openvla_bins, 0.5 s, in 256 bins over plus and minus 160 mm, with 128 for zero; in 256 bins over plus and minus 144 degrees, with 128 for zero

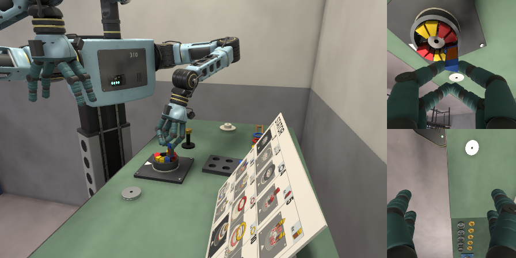R -302 -75 572, 0 94 35, 96 10 -25, 112, tips 19 -66 131, 19 66 131, -19 66 131, -19 -66 131. L -89 47 833, -28 96 5, 72 25 -65, 13, tips 19 14 130, 19 -15 131, -19 -6 127, -19 5 127. Base. Camera 451, 0 -94 -35

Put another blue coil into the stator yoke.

128 128 128 128 128 128 255 128 128 128 128 128 128 128 128 128 128 128 128 128 151 137 128 128 128 1 128 128 128 128 128 128 128 128 128 128 128 128 128 128 128
